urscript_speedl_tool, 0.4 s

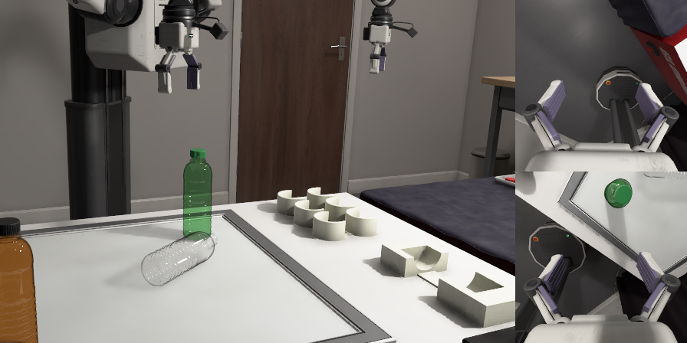R -151 153 1215, 2 100 -3, -41 -2 -91, 96. L 357 147 1795, 0 100 0, -35 0 -94, 96. Camera 444, 1 25 97, 100 -4 0

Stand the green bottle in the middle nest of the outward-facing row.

speedl(in_tool([0.040, 0.013, 0.048, -0.16, 0.29, 0.64]), a=5) # right
rq_move(0) # right
speedl(in_tool([-0.001, -0.001, 0.001, 0.00, 0.00, 0.00]), a=5) # left
rq_move(0) # left
